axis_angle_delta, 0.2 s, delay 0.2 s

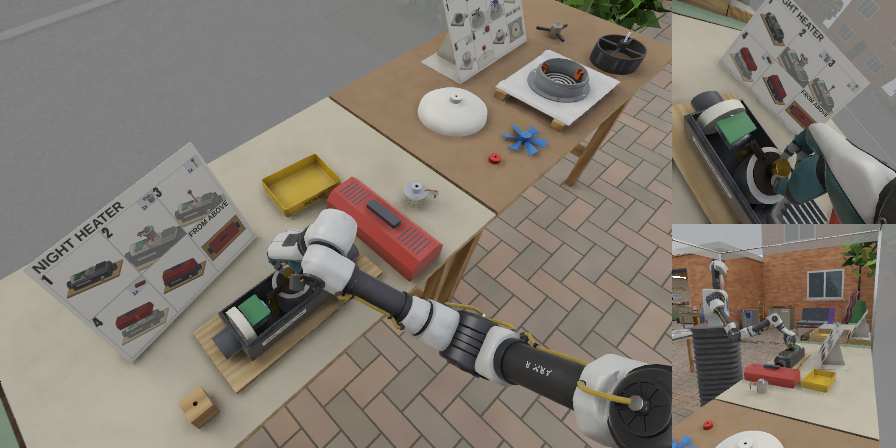R 561 -401 135, -1 -1 -100, 99 -15 -1, 10, tips 15 30 124, 15 67 125, 6 44 65, -9 40 58, -21 40 53. Base. Camera 314 2 931, 19 -56 -80, -95 -31 -1

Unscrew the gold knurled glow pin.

position: 0.0 0.0 0.0; rotation: 0.01 0.00 1.00 49.3; gripper: 0.0; thumb: 0.1 1.9 -0.6; index: 0.3 -1.8 -0.6; middle: 0.0 0.1 -0.2; ring: -0.1 0.1 -0.1; little: 0.0 0.1 -0.2
base: 0.0 0.0 0.0
